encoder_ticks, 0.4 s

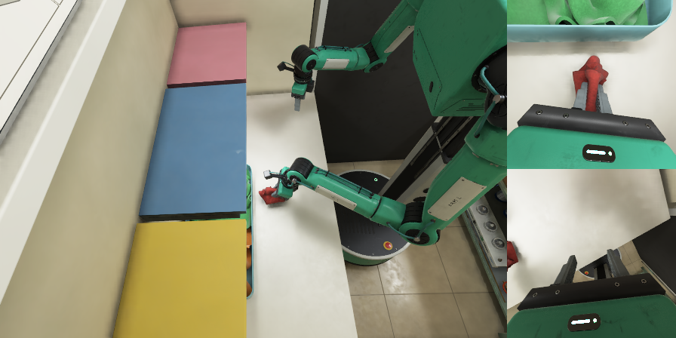R joints 10 18 -25 115 23 -115 53, 446 -178 201, 0 1 -100, -33 -94 -1, 60. L joints 5 16 -27 95 7 -70 22, 540 172 68, 41 -5 -91, -12 -99 0, 17. Torso joints 885. Base. Camera 522 616 1027, 10 -49 -86, -99 -7 -8
2157,2247,1762,3362,2305,744,2647,60,2105,2225,1741,3133,2132,1253,2295,17,885,0,0,2048

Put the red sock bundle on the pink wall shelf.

2157,2247,1762,3362,2305,745,2647,60,2100,2231,1739,3251,2133,1150,2300,9,885,0,0,2048
